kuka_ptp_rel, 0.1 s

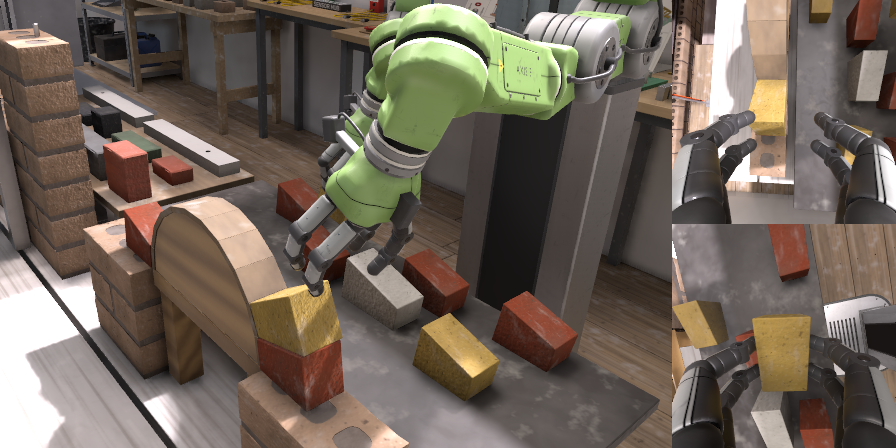R joints -41 -54 78 79 109 141 -7, 307 -92 131, 9 -28 -95, -98 17 -14, 49, tips 18 -33 146, 18 32 145, -18 32 146, -18 -33 146. L joints 12 3 73 27 73 -131 42, 573 195 212, 6 -41 -91, -100 -1 -6, 65, tips 19 41 146, 18 -40 146, -18 -41 146, -18 41 146. Torso joints 690. Base. Camera 958 644 550, -58 -69 -44, -77 64 3

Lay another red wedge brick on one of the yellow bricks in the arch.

R: PTP_REL {A1 3.21, A2 2.13, A3 -0.11, A4 -1.36, A5 -0.50, A6 -1.17, A7 -0.82}
R: GRIP(34.2)
L: PTP_REL {A1 -0.78, A2 -7.71, A3 3.65, A4 4.97, A5 -1.69, A6 0.29, A7 -0.98}
L: GRIP(65.7)
